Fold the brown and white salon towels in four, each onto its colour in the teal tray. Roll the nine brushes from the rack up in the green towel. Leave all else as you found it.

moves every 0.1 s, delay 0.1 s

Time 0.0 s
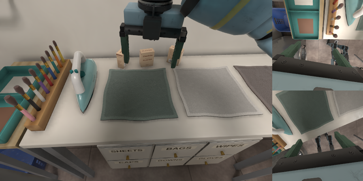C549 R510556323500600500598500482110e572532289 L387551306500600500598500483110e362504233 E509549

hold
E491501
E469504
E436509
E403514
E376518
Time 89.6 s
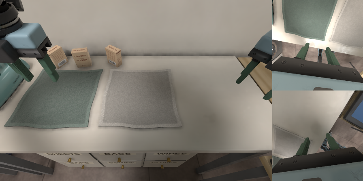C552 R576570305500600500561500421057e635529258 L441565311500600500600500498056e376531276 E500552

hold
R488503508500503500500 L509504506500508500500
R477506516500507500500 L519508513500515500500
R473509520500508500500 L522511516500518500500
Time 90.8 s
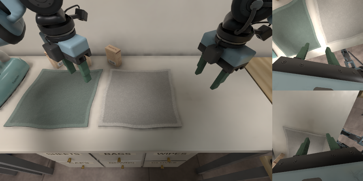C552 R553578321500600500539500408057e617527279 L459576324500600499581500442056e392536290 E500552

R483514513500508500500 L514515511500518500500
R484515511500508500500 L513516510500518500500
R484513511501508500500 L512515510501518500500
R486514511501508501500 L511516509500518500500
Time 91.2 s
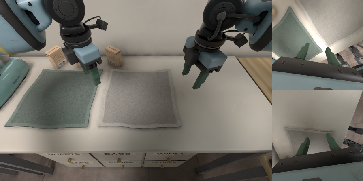C552 R546585327501600499527499404057e610530286 L465583329500600500563500422056e398540294 E500552

R487515510500508501500 L510517509500518500500
R489515509500508500500 L510517508500518499500
R490515508501508500500 L509518508500517499500
R491517507501506500500 L508519508500515500500
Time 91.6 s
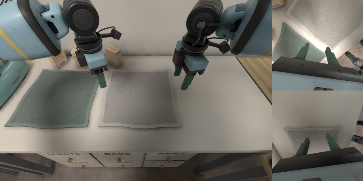C552 R540592332500600500515500401057e604533290 L470590333500600499539500408056e403544296 E500552

R492519506500504500500 L508521507501512500500
R492521507500504500500 L508523507501510500500e508507503
R492523506500504500500 L507524507500510500500
R493523505500504500500 L506523507500511500500
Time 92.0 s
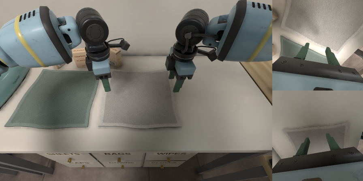C552 R536600335500600500507500400057e600537293 L473599336500600500520500402056e406548298 E500552

R494521504500504500500 L505523505500510500500
R496518504501504500500 L504520503500510500500
R497516502501504500500 L502516502501510500500
R499513501 L501513502501506500500
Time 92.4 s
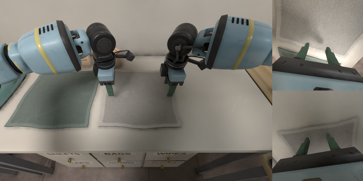C552 R534609337501600500501500400057e597542295 L476609338500600499504499400056e410552299 E500552

R500512500 L500511500500502500500
R500510500 L500510500
R500509500 L500509500
R500507500 L500508499
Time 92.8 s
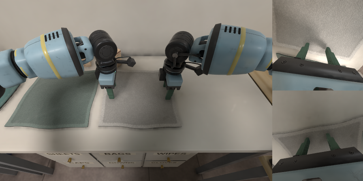C552 R533614337501600500499500400057e596544295 L476614339500600500499500400056e410555298 E500552

R500506500 L500506499
R500505501 L500504500
R500504501500500501497 L500503500
L500503500
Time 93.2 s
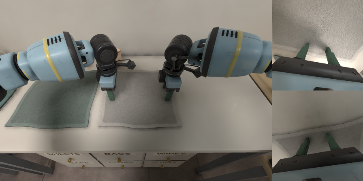C552 R533617337501600501499501400057e596546295 L476617339500600500499500400056e410557299 E500552

hold
hold
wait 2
R500503500500500500496 L500503500500500500493
hold
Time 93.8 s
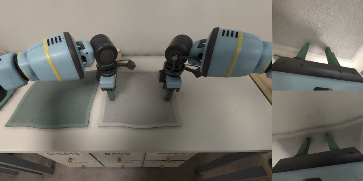C552 R533617338500600500499500400053e596546295 L476617339500600500499500400056e410557299 E500552

hold
hold
R500503500500500500494 L499503501499500500495
hold
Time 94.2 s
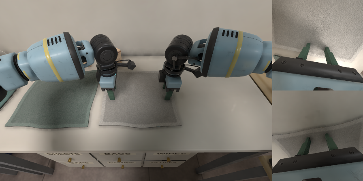C552 R533617338500600501499501400044e596546295 L476617339500600500499500400045e410557299 E500552

hold
hold
R500504500499500499495 L500503500500500500494
hold
R500503500500500500500
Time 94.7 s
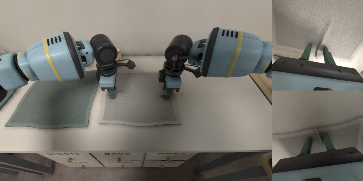C552 R533617338500600500499500400039e595546296 L476617339500600500499500400039e410557299 E500552

hold
R500503500500500500494 L500503500500500500494
hold
hold
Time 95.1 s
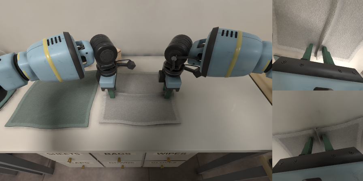C552 R533617338500600501499501400033e596546296 L476617339500600500499500400033e410557299 E500552

hold
R500504500500500500494 L499503500499500500495
hold
hold
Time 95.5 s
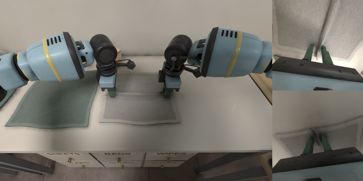C552 R533617338500600501499501400028e595546296 L476617339500600500498500400028e410557299 E500552

hold
R501503500499500500494 L500504500500500500494
hold
hold
hold
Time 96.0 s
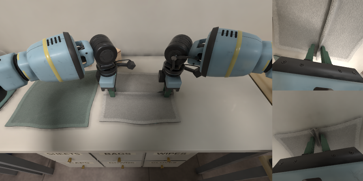C552 R533617338500600500499500400022e596546296 L476617339500600500498500400022e410557298 E500552

R500504500500500500494 L499503500499499501494
hold
L500504500500500500500
hold
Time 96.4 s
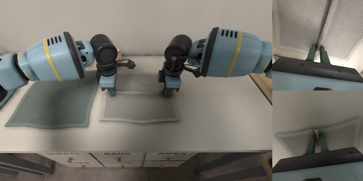C552 R533617338500600500499500400016e595546296 L476617339500600500499500400017e410557299 E500552

R501503500500500500494 L500504500500500500494
hold
hold
hold
R501504500499500500496 L499504500499500500496
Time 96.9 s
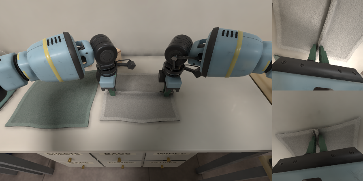C552 R533617338500600501499501400012e596546295 L476617339500600501499501400012e410557299 E500552

hold
hold
hold
R501504500500500499495
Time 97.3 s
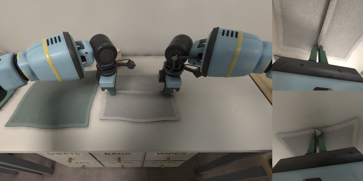C552 R533617338500600500499500400009e596546295 L476617339501600500499500400007e410557299 E500552

R501504500500500499495
hold
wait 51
R501498500 L499498499
R501491500 L499492499
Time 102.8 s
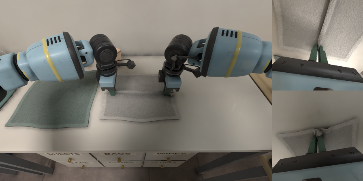C552 R533617338500600500499500400007e596546296 L476616339501600500499500400007e410557298 E500552

R501487500e501490500 L500487500
R501485500e501489500 L500485500e500489502
R500485500 L500485500
R500485501 L499484501
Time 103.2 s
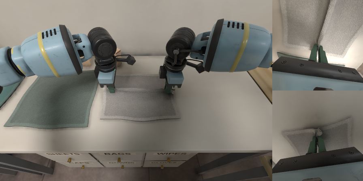C552 R533610337500600500499500400007e596542295 L476610338500600500499500400007e410554299 E500552

R500486501 L499486501
R500485501 L500486500
R501486500 L500486500
R501486500 L500486500
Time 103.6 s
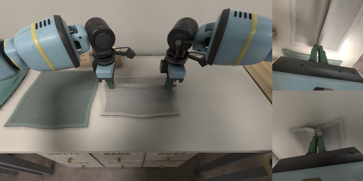C552 R533604337500600500499500400007e596539295 L476604338500600500499500400007e410550299 E500552

R500486500 L500486501
R500487501 L500486501
R500487501 L499487500
R500487500 L499487500
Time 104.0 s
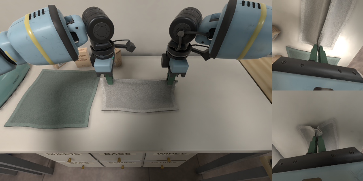C552 R533598338500600500499500400007e597536294 L476598339500600500499500400007e410547299 E500552

R500487500 L500487500
R500487501 L500487500
R500486502 L500487501
R500486502 L500487503
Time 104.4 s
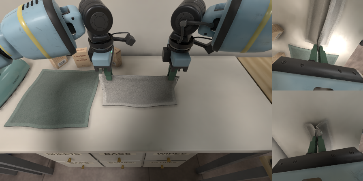C552 R533592338500600500499500400007e596534294 L476592339500600500499500400007e410545299 E500552

R500487504 L500487504
R500488505 L500487505
R500488507 L500488506e504490501
R500488508 L500488507
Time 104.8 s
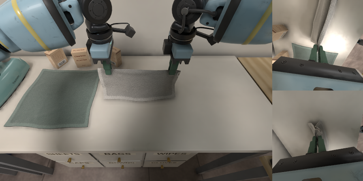C552 R533586340500600500499500400007e595531294 L476586341500600500499500400007e411542299 E500552

R500488508 L499487508
R500488508 L500488509
R500488509 L500488509
R501488509 L500489508
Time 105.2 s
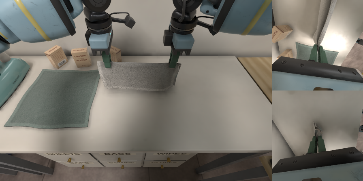C552 R533581343500600500499500400007e593529295 L476581344500600500499500400007e413538300 E500552

R500493506 L500493505
R500498502
R500500500
hold
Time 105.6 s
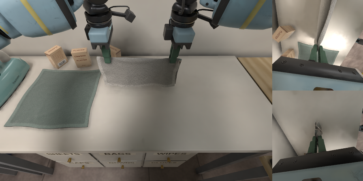C552 R533579345500600500499500400007e591528295 L476579346500600500499500400007e415537300 E500552

hold
hold
hold
hold
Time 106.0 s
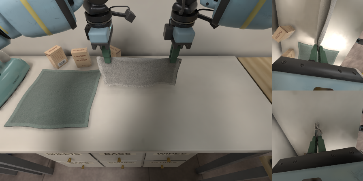C552 R533578345500600500499500400007e591528295 L476579346500600500499500400007e415537300 E500552

hold
hold
hold
R500503496501500500500 L500502497501500500500
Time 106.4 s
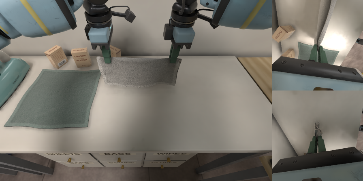C552 R533579345500600500499500400007e591528295 L476579346500600500499500400007e415537300 E500552

R500505492502500500500e507498497 L500505493502500500500
R501507490502500500500e509498496 L500507490502500500500
R501507490502500500500 L500507489502500500500
R501509489502500500500 L499508489502500500500
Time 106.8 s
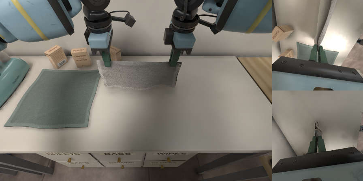C552 R533581342500600503499503400007e594527294 L476581343500600502499502400007e413538300 E500552

R500509489503500500500 L499509489502500500500
R500510488503500500500 L500510488503500500500
R500511488504500500500 L500511487505500501500
R501512487505500500500 L499513486505500501500
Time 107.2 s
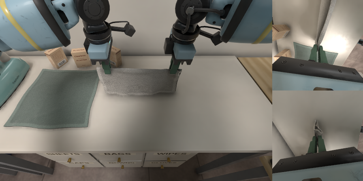C552 R533585337500600507499507400007e598528293 L476585338500600507499507400007e409540298 E500552

R501513486505500500500 L499514486505500500500
R500514485505500500500 L499514486505500500500e490503496
R500515485505500500500 L500514485504500500500
R500515485505500500500 L500514485504500500500
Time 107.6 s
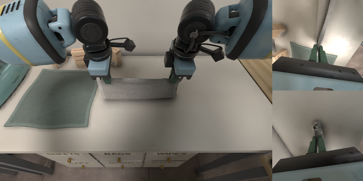C552 R533591331500599515499515401006e602530291 L476591331500599515499515401007e404542297 E500552

R500514485505500500500 L500514485505500500500
R500513485505500500500 L499513486505500500500
R500513486506500500500 L499513486506500500500
R501513486506500500500 L500513487506500500500
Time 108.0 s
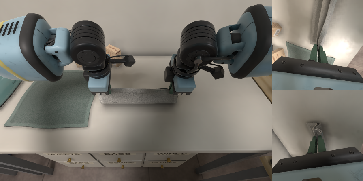C552 R533597324500597522499522403006e605532289 L476596325500598522499522403007e401545295 E500552

R501513486506500500500 L500513486505500500500
R500513487506500500500e501502499 L500513486505500500500
R500513487506500499500 L500513487506500500500
R500512486506500500500 L500512487506500500500
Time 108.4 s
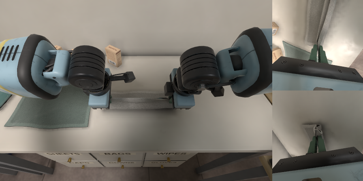C552 R533603319500595531499531405006e607536289 L476603319501595531499531405007e399549294 E500552

R501512486506500500500 L500512487506500500500
R501509487506500500500 L500510487506500500500
R500509488506500500500 L500509488506500500500
R500508489505501500500 L499508488505500501500
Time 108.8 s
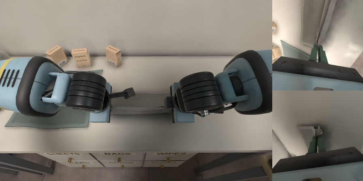C552 R533608313500592539499539408006e608538289 L476608314501592539499539408007e398552294 E500552

R500508489505500499500 L499508488504500501500
R501507489505500499500 L500507489504500500500
R501506489504500500500 L500506489504500500500
R500506489504500500500 L500506489504500500500
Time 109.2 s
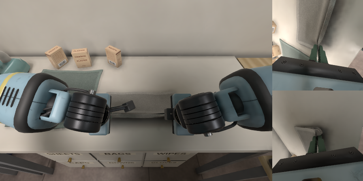C552 R533611308501589546499546411006e607542289 L476611309501589545499545411007e399555294 E500552

R501505489505500500500e494504503 L500506490505500500500
R500504490505500500500 L499504491505499500500e505504503
R500503492504500499500 L499503491504500501500
R500502495 L500501494
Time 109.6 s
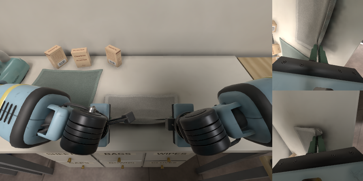C552 R533612303500586551499551414006e605543290 L476612304501586551499551414007e400557294 E500552

R501501498501501500500
hold
R500500500501500500500
hold
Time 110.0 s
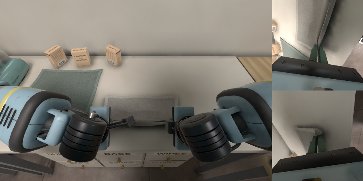C552 R533613302501585552499552415006e605544291 L476613303501585552498552415007e401558294 E500552

hold
R500500500498500500504 L500500500499499500503
R500499499497500500514 L500500499497499500513
R500499499496500500500 L500500499495500500500
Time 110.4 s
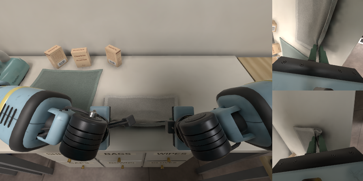C552 R533613302501586551499551414018e605544291 L476613303500586551499551414016e401558294 E500552

R500499499496500500510 L499499499495500500510
R500500499496500500500 L500499499496500500500
R500500499495500500500 L500500498496500500500
R500500498494500500500 L500500497494500500500
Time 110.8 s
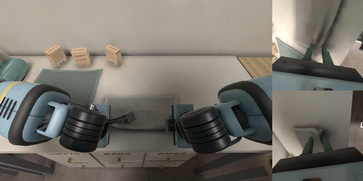C552 R533613302500589545499545411030e605543290 L476613302500589545499545411030e400557294 E500552

R500500496493500500503 L500500496493500500503
R500500493492500500500 L500500494493500499500
R500500492492500500500 L500501492492500499500
R500501491493500500500 L500501490492500500500
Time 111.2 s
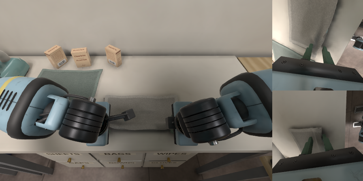C552 R533612299501594535499535406033e607542289 L475613300501594535499535406033e399556294 E500552

R500501490493500500503 L500500490492500500503
R500501491492500500500e500495500 L501500491492500500500
R500500492492500500503e500495499 L500499493493500500503
R500497494493500500500 L500497494494500500500
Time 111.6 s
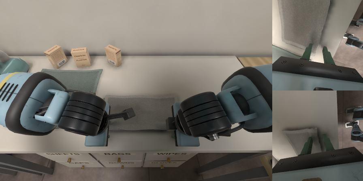C552 R533613296500597525499525403039e607541289 L476613296500597524499524403039e399557293 E500552

R500493495494500500503 L500494495494500500503
R500490495495500500500 L500490495494500500500
R500486497495500500503 L500485497495500500503
R500485497495500500500 L500485497495500500500
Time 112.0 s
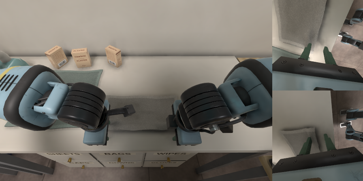C552 R533610293500599516499516401045e608540289 L475610294500599515499515401045e399556293 E500552

R500485498495500500500 L500486497495499500500
R502485500496497500500 L501486499496493500500
R504486502497494500504 L502487502497486500504
R508487503497493499500 L505488504497483499500
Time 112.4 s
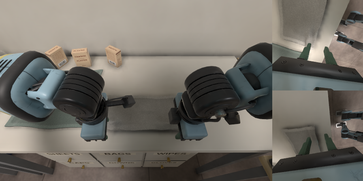C552 R533603293500600510502510400049e609536288 L476604293500600509506509401049e399553294 E500552

R510486505497493499500 L507487506497482499500
R513486507497493500500 L508487508497482499500e509491506
R515486507497493500505e514493489 L510488509498482499504
R516486508497493499500e513491488 L511489510498483499500e506494504
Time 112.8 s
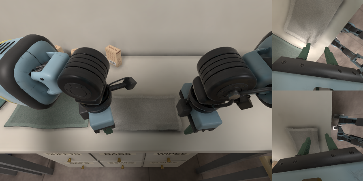C552 R538597295499600505513505401054e614533284 L479597296499600504533504406053e402549296 E500552

R516486509498493499500 L511489511498483499500
R516488507497493499500 L510494509497482500500
R517487507498493500500 L510495509498482499504
R516487506499493500500 L510497508499483499500
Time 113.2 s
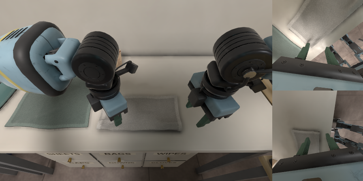C552 R545592299500600501523501403054e619531279 L484594300499600501557501418057e407548298 E500552

R515487505499493500505 L510498507499483500500
R515487506500492499500 L510499507500483500500
R515488506500492500497 L510499508500484500504
R515488505500493500500 L510499508500484500500
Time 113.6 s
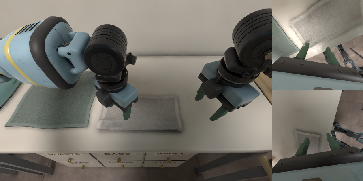C552 R552586301500600500534500406058e623530274 L488594304500600500576500435061e411548299 E500552

R516489505500493500500 L510499508500483500500
R516489505500492500500 L511499507500483500500
R516489505500492500500 L511499507501483500504
R517489505500493499500 L511499508501483500500
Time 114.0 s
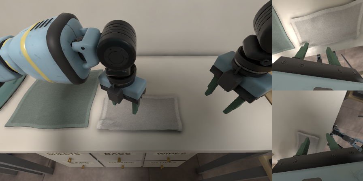C552 R559581303499600500545501411056e627530269 L493593307500600499590500456065e416548301 E500552

R517489505500493499500 L511499508500483500500e510496503
R517489505500493500500e507497489 L511499507500483500500
R517489505500493500500 L511499507500484500503
R518489504500492500500 L511499507500484499500
